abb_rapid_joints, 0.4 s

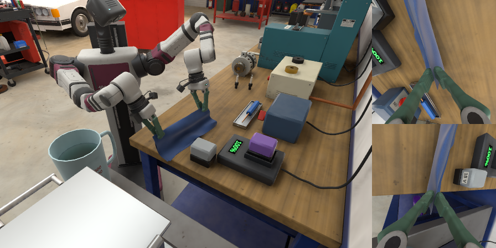R joints 86 -11 43 -151 95 -87, 517 184 961, 17 44 -88, 75 53 41, 3. L joints -9 133 108 -66 57 -36, 378 386 961, 26 17 -95, -78 -55 -32, 2. Torso joints 616. Camera 1132 157 1453, -79 16 -59, 20 98 0
T_ROB_R: MoveAbsJ [86.1,-11.5,42.6,-150.6,95.4,-86.9], vmax, fine, tool0;
T_ROB_R: g_MoveTo 2.7;
T_ROB_L: MoveAbsJ [-9.4,132.6,108.4,-66.5,56.6,-36.2], vmax, fine, tool0;
T_ROB_L: g_MoveTo 2.2;
Set_torso [615.9];

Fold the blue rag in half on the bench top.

T_ROB_R: MoveAbsJ [72.6,-13.3,59.1,-152.4,101.9,-87.2], vmax, fine, tool0;
T_ROB_R: g_MoveTo 5.6;
T_ROB_L: MoveAbsJ [-9.6,131.4,121.8,-82.0,51.6,-17.3], vmax, fine, tool0;
T_ROB_L: g_MoveTo 0.0;
